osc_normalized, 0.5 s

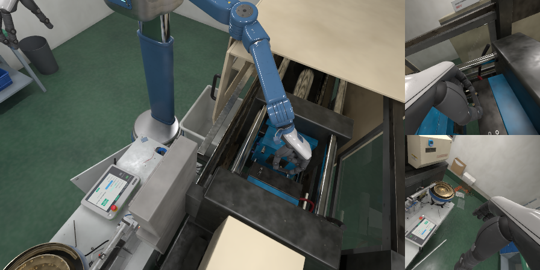R 678 15 1008, 0 0 -100, 100 0 0, 136, tips 21 -15 175, 30 148 177, 6 149 178, -18 150 173, -40 147 146. L 563 1141 755, 24 4 -97, 17 -99 0, 29, tips 22 -31 177, 22 -100 178, 9 -64 91, -14 -60 81, -31 -58 74. Camera 1090 928 1545, -52 -18 -83, -46 88 10

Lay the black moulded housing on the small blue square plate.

[0.003, 0.001, -0.001, 0.000, 0.000, 0.000, -1.00, 0.000, 0.000, 0.000, 0.000, 0.000, 0.000, 0.000, 0.000, 0.000, 0.000, 0.000, 0.000, 0.000, 0.000, 0.000, 0.019, -0.080, 0.138, -0.003, -0.018, -0.146, 0.79, 0.000, 0.000, 0.000, 0.000, 0.000, 0.000, 0.000, 0.000, 0.000, 0.000, 0.000, 0.000, 0.000, 0.000, 0.000]
